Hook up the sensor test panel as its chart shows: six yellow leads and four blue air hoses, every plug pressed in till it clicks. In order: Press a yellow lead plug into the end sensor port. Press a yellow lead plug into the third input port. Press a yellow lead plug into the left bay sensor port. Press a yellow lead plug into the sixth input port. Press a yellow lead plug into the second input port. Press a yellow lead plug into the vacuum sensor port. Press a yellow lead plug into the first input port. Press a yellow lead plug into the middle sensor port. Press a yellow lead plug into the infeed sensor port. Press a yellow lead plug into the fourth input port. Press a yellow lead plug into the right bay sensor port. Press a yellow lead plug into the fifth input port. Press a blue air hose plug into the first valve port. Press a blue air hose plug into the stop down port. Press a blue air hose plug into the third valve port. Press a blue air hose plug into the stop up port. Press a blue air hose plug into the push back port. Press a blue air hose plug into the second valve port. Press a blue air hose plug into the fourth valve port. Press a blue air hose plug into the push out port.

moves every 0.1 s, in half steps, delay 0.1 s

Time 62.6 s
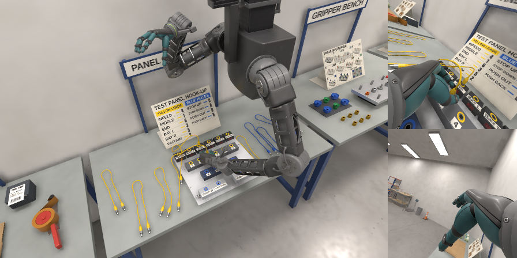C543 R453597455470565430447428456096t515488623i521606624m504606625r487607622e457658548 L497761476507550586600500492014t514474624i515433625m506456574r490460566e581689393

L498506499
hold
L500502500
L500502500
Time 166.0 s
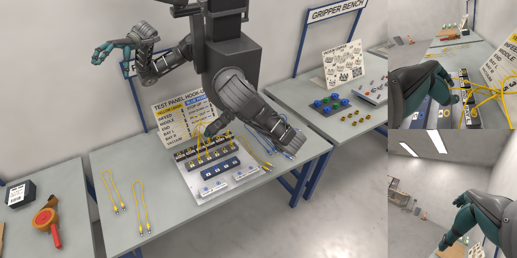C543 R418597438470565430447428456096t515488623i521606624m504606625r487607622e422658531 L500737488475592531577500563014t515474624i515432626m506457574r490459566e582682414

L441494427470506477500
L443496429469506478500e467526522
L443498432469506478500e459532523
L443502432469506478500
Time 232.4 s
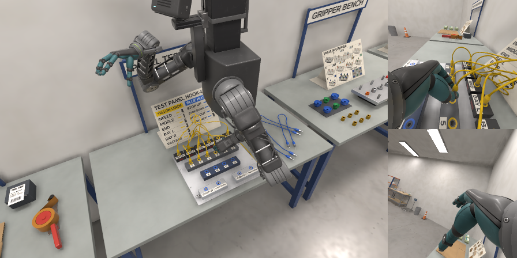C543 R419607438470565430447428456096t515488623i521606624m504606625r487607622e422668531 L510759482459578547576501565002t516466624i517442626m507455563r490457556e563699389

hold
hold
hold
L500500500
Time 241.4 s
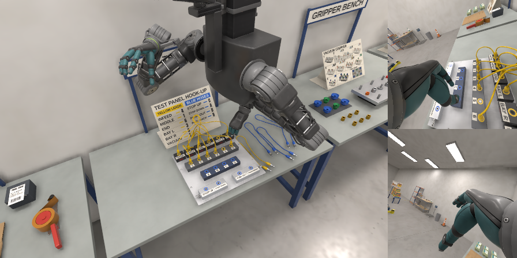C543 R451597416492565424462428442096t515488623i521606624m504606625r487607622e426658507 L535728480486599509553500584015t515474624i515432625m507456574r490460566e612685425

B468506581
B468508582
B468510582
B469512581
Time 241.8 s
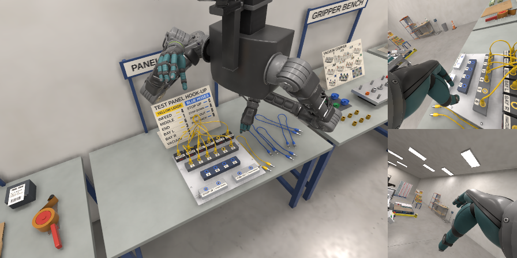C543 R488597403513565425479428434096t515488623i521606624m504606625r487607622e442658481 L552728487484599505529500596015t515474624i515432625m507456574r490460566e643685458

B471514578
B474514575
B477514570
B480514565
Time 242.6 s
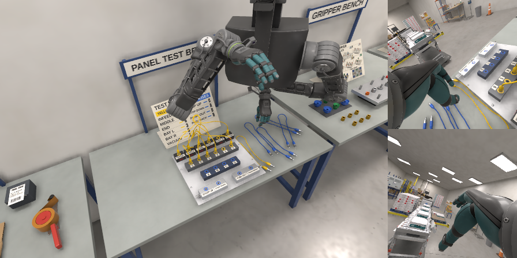C543 R547597396540565435506428431096t515488623i521606624m504606625r487607622e472658452 L575728497484599498490500600015t515474624i515432625m507456574r490460566e668685501

B494506526
B496504516
B499502507
hold
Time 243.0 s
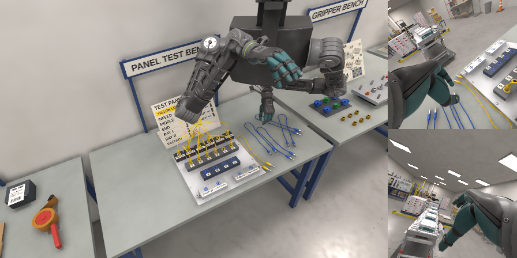C543 R560597396546565439512428432096t515488623i521606624m504606625r487607622e481658445 L579728500484599497482500598015t515474624i515432625m507456574r490460566e672685511

hold
hold
R500500500
hold
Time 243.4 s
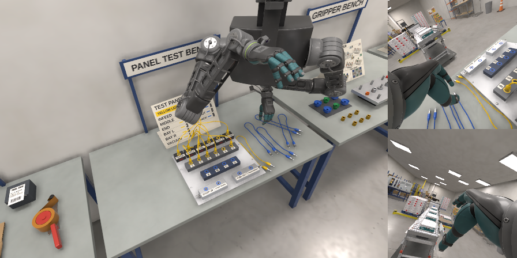C543 R560597396546565439511428432096t515488623i521606624m504606625r487607622e481658445 L579728500484599497482500598015t515474624i515432625m507456574r490460566e672685511

hold
L501506477501508490500
L504512456503516481500
L505518446503520476500
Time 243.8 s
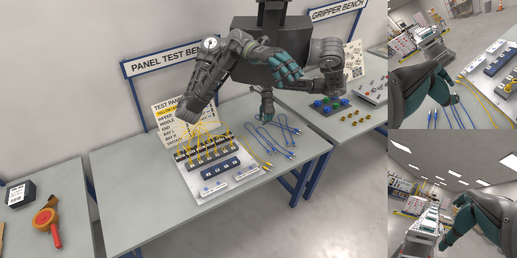C543 R560597396546565439511428432096t515488623i521606624m504606625r487607622e481658445 L579729498487599498484500599015t515474624i515432625m507456574r490460566e672685510

L504522450501522472500e486512488
L501526459501524472500e483508504
L502530464501524472500
L504532469498524472500
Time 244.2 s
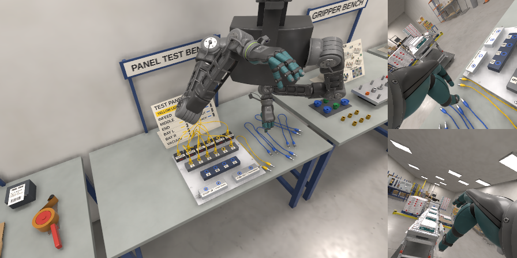C543 R560597396546565439512428432096t515488623i521606624m504606625r487607622e481658446 L580733488506600500501500600015t515474624i515432625m507456574r490460566e670688508

L504530469497524470500
L502534473495522472500
L500534476495522472500
L500534479492524472500
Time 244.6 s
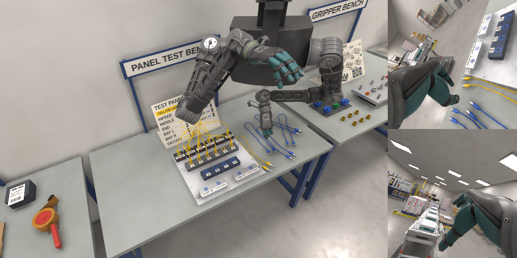C543 R560597396546565439512428432096t515488623i521606624m504606625r487607622e481658445 L582740481527596495518500598015t515474624i515432625m507456574r490460566e665691504

L500534479492524472500
L503534479491524474500
L501536477488524474500
L501538477488524474500
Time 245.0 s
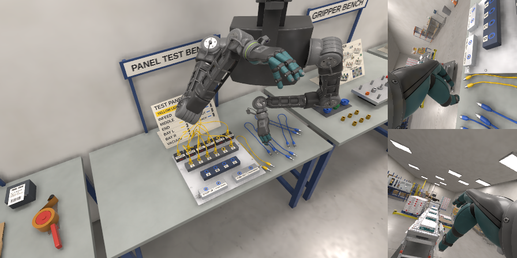C543 R560597396546565439512428432096t515488623i521606624m504606625r487607622e481658445 L583748476545588483535500594015t515474624i515432625m507456574r490460566e661695500

L500540479488522474500
L501540480487522475500
L503544479486524477500e485510471
L504548474483524477500
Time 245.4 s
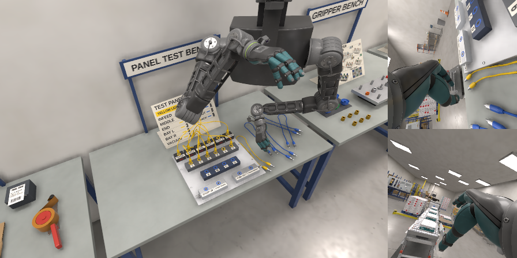C543 R560597396546565439512428432096t515488623i521606624m504606625r487607622e481658445 L584756470557575467551500586015t515474624i515432625m507456574r490460566e657697496

L505550470484522478500
L505550473488518484500
L508548475491512489500
L506532484
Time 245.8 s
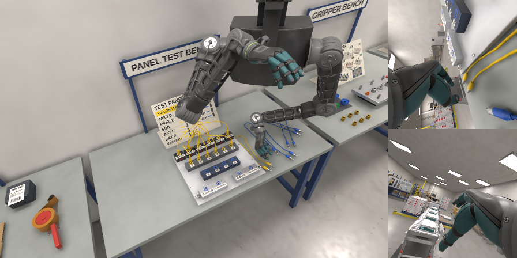C543 R560597396546565439512428432096t515488623i521606624m504606625r487607622e481658445 L585766464561561449564500577015t515474624i515432625m507456574r490460566e654699491

L502514494
L500504500
hold
hold
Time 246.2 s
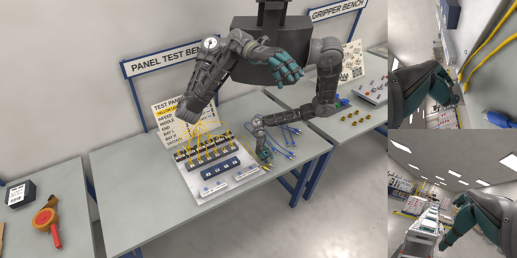C543 R560597396546565439512428432096t515488623i521606624m504606625r487607622e481658445 L586770462561559447566500575015t515474624i515432625m507456574r490460566e652700490

L500522503500502500500
L499542504
L499542504
L502532501
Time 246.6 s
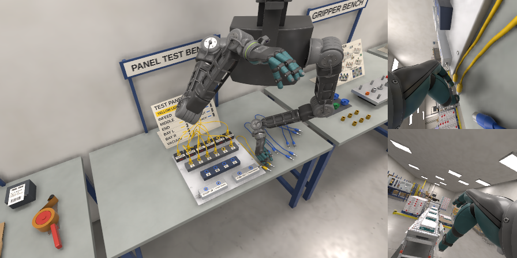C543 R560597396546565439512428432096t515488623i521606624m504606625r487607622e481658445 L586777462560558446566500575015t515474624i515432625m507456574r490460566e649700490

L503518500
L500506500
hold
hold
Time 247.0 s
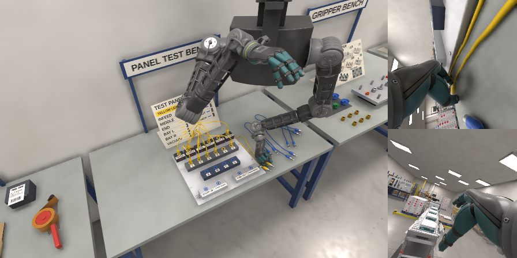C543 R560597396546565439512428432096t515488623i521606624m504606625r487607622e481658445 L586779462560559446566500575015t515474624i515432625m507456574r490460566e648700490

hold
Lt501496501i501505500
hold
Lt500495500i500505500
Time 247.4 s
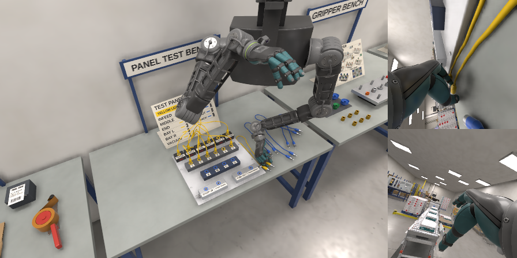C543 R560597396546565439512428432096t515488623i521606624m504606625r487607622e481658445 L586779462560559446566500575013t514473625i515434626m507456574r490460566e648700490

Lt500494500i500506500
Lt500494500i500506500
Lt501495500i501506500
L502502501i501508500
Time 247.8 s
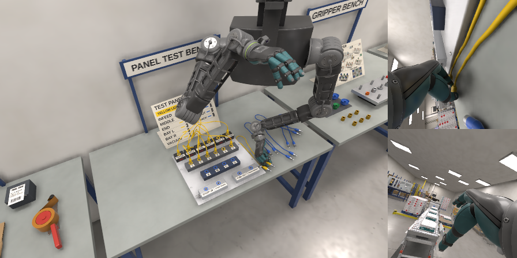C543 R560597396546565439512428432096t515488623i521606624m504606625r487607622e481658446 L586779462560559446566500575004t515467625i515439626m507456574r490460566e648700490

Lt501494498i501508498m500500499
Lt501487496i502513495m500500497r500500497
Lt502481493i504519491
Lm500500497r500500497
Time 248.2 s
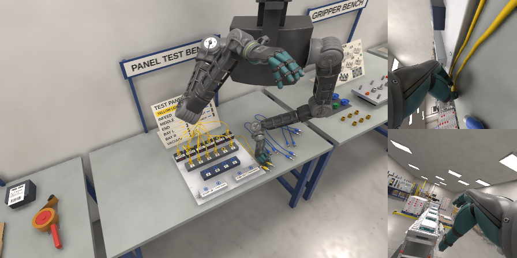C543 R560597396546565439512428432096t515488623i521606624m504606625r487607622e481658446 L586779462560559446566501575002t515465624i516441626m507456572r490460564e648700490

L502496501t502480492i504522491m500500497r500500497
L500478503t502479492i503523490m500500497
L495452506504502501500m500500497r500500497
L487428512508506507500t502483494i499520492m500500497r500499497e539490492
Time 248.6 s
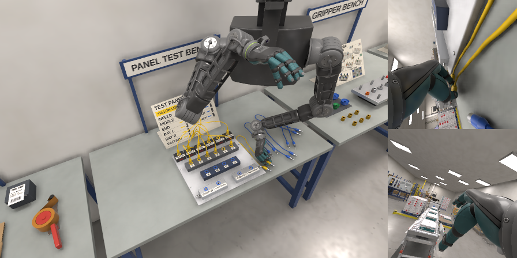C543 R560597396546565439512428432096t515488623i521606624m504606625r487607622e481658446 L585774463560560446567500574000t513464624i522442626m507456568r490460560e651700490

L479418518512512513500t504488496i496514494m500500497e547488488
L472418523518516519500t507486495i499516493m500500497r500499497e547486488
L475430523518514519500t506482494i503518493m500500497r500499498
L484460512511508509500t503479492i503519492
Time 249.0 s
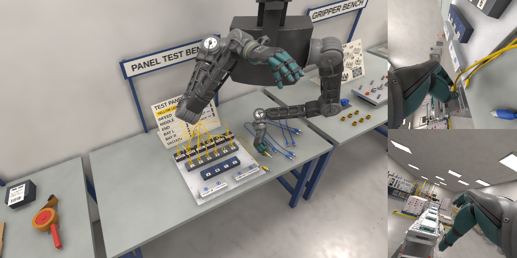C543 R560597396546565439511428432096t515488623i521606624m504606625r487607622e481658445 L580759467548571448573500568002t516466624i516442625m507456565r490458557e659698488

Lt501478491m500499498r500499499
L497500500t500485495i502513496r500499499
Lt500489497i502509497
Li502510497
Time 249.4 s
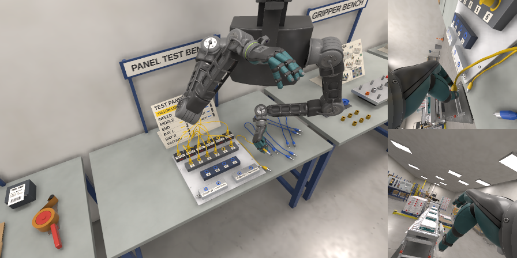C543 R560597396546565439512428432096t515488623i521606624m504606625r487607622e481658445 L579756468546573450575500567002t516465624i516441626m507455563r490457556e661697488

L493488505505504504500t501486495i503515494
L480462514515510513500t500484495
L470444522521516518500i502515494
L468440525525518520500
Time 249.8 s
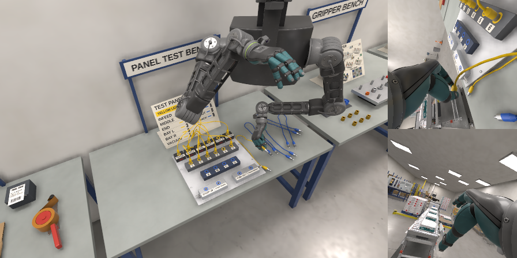C543 R560597396546565439512428432096t515488623i521606624m504606625r487607622e481658445 L576751470538579453578500563002t516466624i517442625m507455563r490457556e663696488

L468444525525518520500
L468450525527518518500e516494482
L465458525527518515500
L461464524527518515500
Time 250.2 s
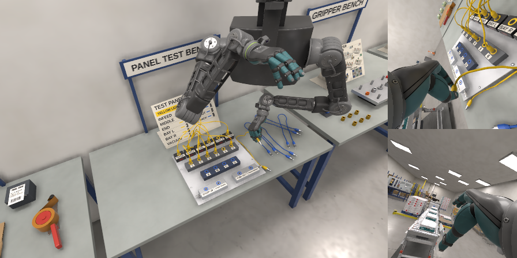C543 R560597396546565439511428432096t515488623i521606624m504606625r487607622e481658445 L567739477519593467587500550002t516466624i516442625m507455563r490457556e668694484

L458468527528518517500
L457474528529518515500
L452480530529518512500
L450486530529518512500
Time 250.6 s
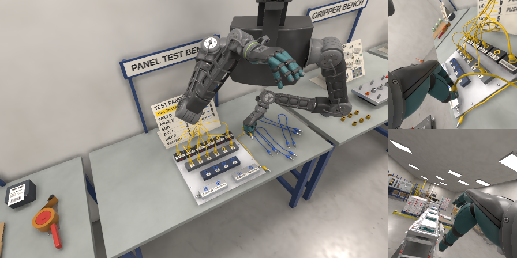C543 R560597396546565439511428432096t515488623i521606624m504606625r487607622e481658445 L558734483507598483592500539002t515466624i516442625m507455563r490457556e667695483

L450492533530518511500e473512476
L453496533530518511500t502481493i503518493
L450498533532518509500t502482494i503517494
L450500533533518508500t502479492i504520492
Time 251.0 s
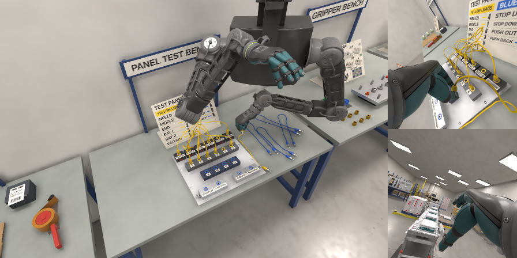C543 R560597396546565439511428432096t515488623i521606624m504606625r487607622e481658445 L547732491499600505596500526002t515465624i516442625m507455563r490457556e661697479

L447500533532518506500t502476490i504523490
L446502535532518506500t503473488i504527487
L442502537532518506500t505471487i502530485
L442504537533518505500t507469485i504533482
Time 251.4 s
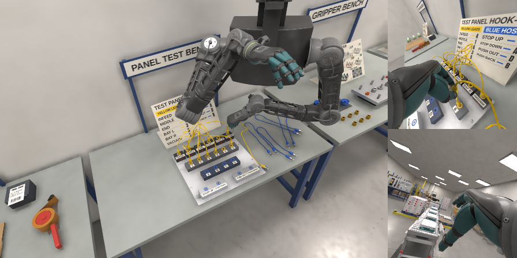C543 R560597396546565439512428432096t515488623i521606624m504606625r487607622e481658445 L535732499496596529599500513001t513464624i517442626m507455563r490457556e651700475

L440512538533518502500i506532483
L438524541531518501500t508468485
L440542538531518501500
L451568532533516499500
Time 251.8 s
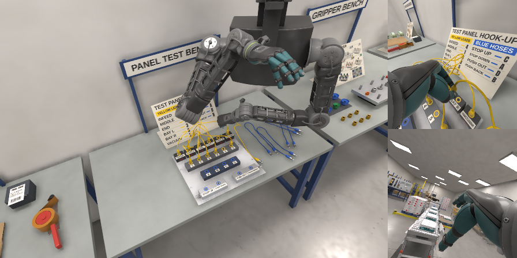C543 R560597396546565439512428432096t515488623i521606624m504606625r487607622e481658445 L522736509501586550600500499001t513464624i516442626m507455563r490457556e637702471

L467584519525512498500
L484588510
L496580505
L502566504
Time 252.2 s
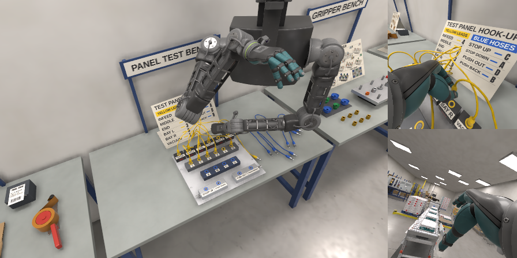C543 R560597396546565439512428432096t515488623i521606624m504606625r487607622e481658445 L516752513506578562600500492001t515464624i516442626m507455562r490457556e626702470

L500546503t505467484i507533482
L500526500
L501510498500500500500t504469486i506531484
Lt503477491i504524490
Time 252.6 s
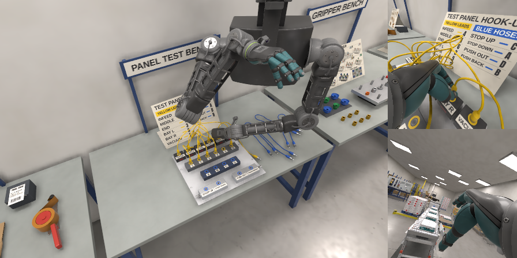C543 R560597396546565439512428432096t515488623i521606624m504606625r487607622e481658445 L516761513505578562600500492001t514464624i516442625m507455562r490457556e624702471

L500502500t503484495i503517494m500500499
hold
hold
Lm500500501
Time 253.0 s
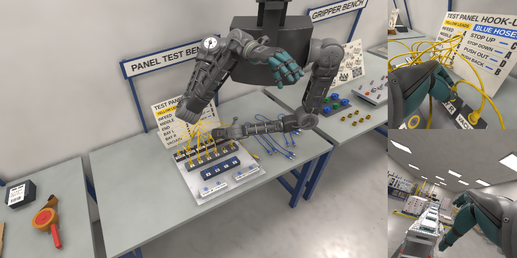C543 R560597396546565439512428432096t515488623i521606624m504606625r487607622e481658445 L516761513505578562600500492002t514465625i517442626m507455562r490457556e624702471

hold
L498498499500500497500
L500494497502500491500
L500492497504500490500
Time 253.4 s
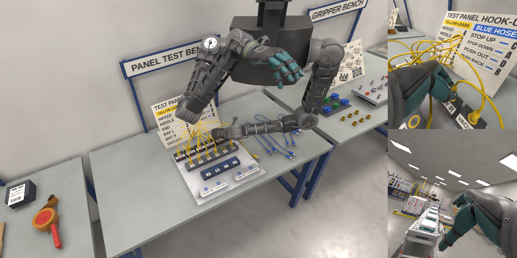C543 R560597396546565439511428432096t515488623i521606624m504606625r487607622e481658445 L516761513506578562600498492002t514466625i516442626m507455563r490457556e624702471

L498496499501500493500
hold
hold
hold
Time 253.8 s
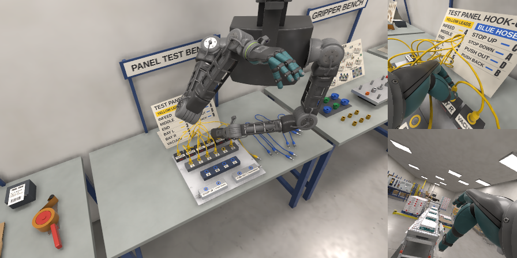C543 R560597396546565439512428432096t515488623i521606624m504606625r487607622e481658445 L516760513510577563599494492002t514466625i516442626m507455563r490457556e622702471

hold
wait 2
L500502500500500497500
L500502500501500496500
L500504500
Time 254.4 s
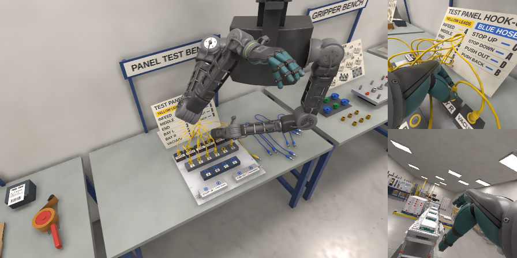C543 R560597396546565439512428432096t515488623i521606624m504606625r487607622e481658445 L516760513511577562599493492002t514466625i516442626m507455563r490457556e622702471

L500508500
L500512500
L500512500
L500508500
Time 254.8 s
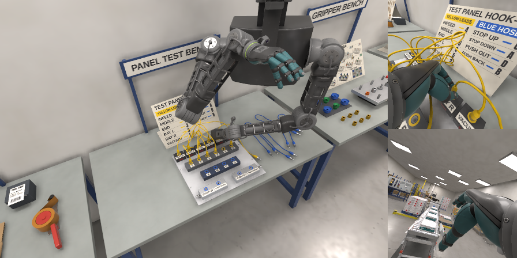C543 R560597396546565439512428432096t515488623i521606624m504606625r487607622e481658445 L516762513511577563599492492002t514466625i516442626m507455563r490457556e621702471

Lt503481493i503519493
L502504501t503477492i503522491
Lt503474490i503525489
Lt504471488i502528486
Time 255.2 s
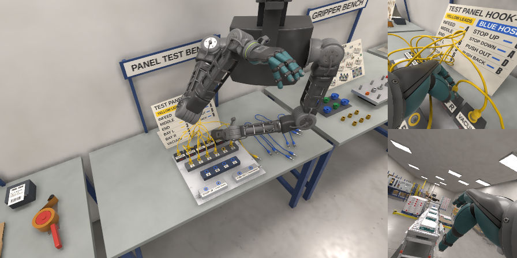C543 R560597396546565439512428432096t515488623i521606624m504606625r487607622e481658445 L516763513511577563599492492001t515465625i521443626m507455563r490457556e621702471

L499500502500500500500t504468486i500530484
L499502502t505466483i504533481
Lt506464482i506535480
L500504500t507463482
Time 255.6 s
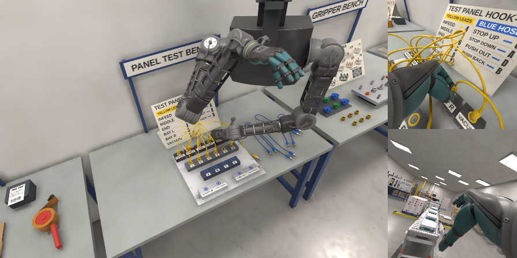C543 R560597396546565439512428432096t515488623i521606624m504606625r487607622e481658445 L516763513511577563599492492001t513465624i517443626m507455563r490457556e621702471

hold
L501506498500500503500i507536480
L504508498502500507500
L505510497501500508500
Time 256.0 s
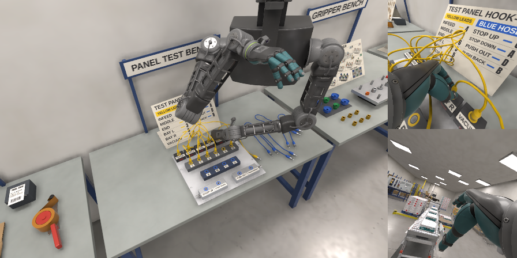C543 R560597396546565439512428432096t515488623i521606624m504606625r487607622e481658445 L516763513510577563599494492001t513465624i516443626m507455563r490457556e621702471

L510514495501500508500
L512522495502500510500
L514526493501500508500
L514530493499500504500
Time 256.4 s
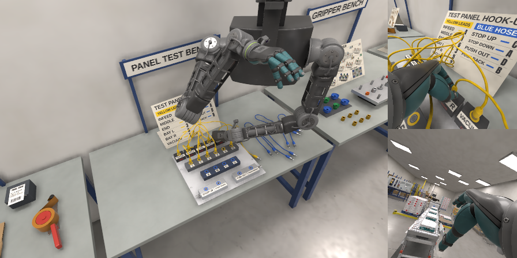C543 R560597396546565439512428432096t515488623i521606624m504606625r487607622e481658446 L516764512504576564600502492001t515465625i516443626m507455563r490457555e624702471

L512530495
L514528496498500499500
L511522499498502496500
L506514502498502487500
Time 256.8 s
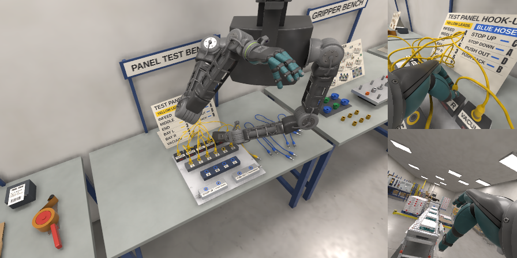C543 R560597396546565439512428432096t515488623i521606624m504606625r487607622e481658446 L516765512503576565600504491001t518464624i516442626m507455563r490457555e624702471

L500508503496500483500
L500508503
hold
hold
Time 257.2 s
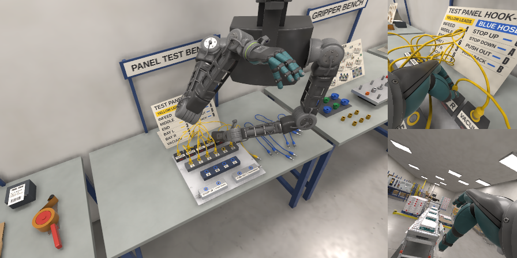C543 R560597396546565439512428432096t515488623i521606624m504606625r487607622e481658445 L516765512508577564600497491001t517465625i516443626m507455563r490457555e622702471

L500500500500500500500
hold
hold
hold
L500500500
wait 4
L500504500t503472488i506528486m500500502r500501502
L502508501498500499500t500491496i502509495m500503504r500502506
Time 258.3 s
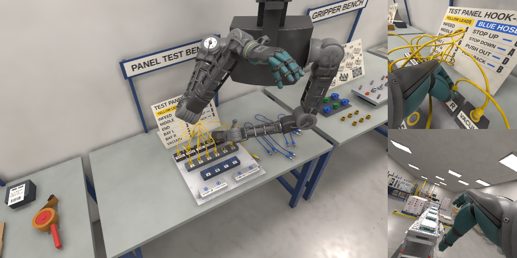C543 R560597396546565439512428432096t515488623i521606624m504606625r487607622e481658445 L516765512507577564600497492001t516465625i516442626m507455563r490457555e622702471

L504508501t499506499i499493499m499501509
L504508501500500497500t499509500i499490500m499501506r500501506
Lt499509500i499490500m500500503r500501507
Lt499505500m500500502r500501507
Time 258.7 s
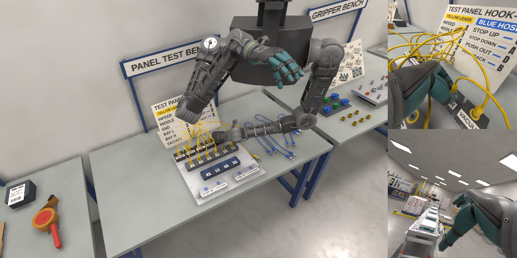C543 R560597396546565439511428432096t515488623i521606624m504606625r487607622e481658445 L517766513508577563600496492011t515471624i515435625m506457571r490459563e622702471

Lt500501500i500499500m500500502r500500506
L498498499m500500502
L498484485m500500502
L498464469r500500499
